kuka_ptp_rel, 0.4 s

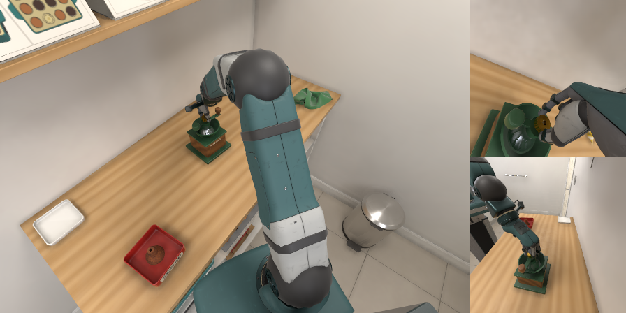R joints 1 37 94 12 0, 701 -1 180, 1 0 -100, 100 -2 1, 7, tips 5 31 124, 25 61 126, 6 45 71. Torso joints 737. Camera 10 145 803, 58 -23 -78, -37 -93 0

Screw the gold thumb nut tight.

GRIP(0.0)
SET_thumb({thumb_x 4.0, thumb_y 0.9, thumb_z -2.0})
SET_index({index_x -2.9, index_y 0.2, index_z -0.6})
